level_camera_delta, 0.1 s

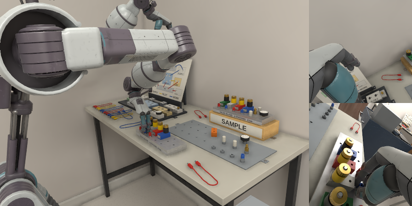R -83 471 1113, -1 100 -8, 30 -7 -95, 0, tips 21 51 152, 35 70 155, 8 63 152. L 50 46 1351, 1 100 0, -79 0 -62, 119, tips 22 14 152, 30 -130 154, 6 -130 154. Camera 1372, -2 29 96, 100 7 0

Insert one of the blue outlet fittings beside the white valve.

R500501500500500500500t501497500i499501498m501508501 L500500500
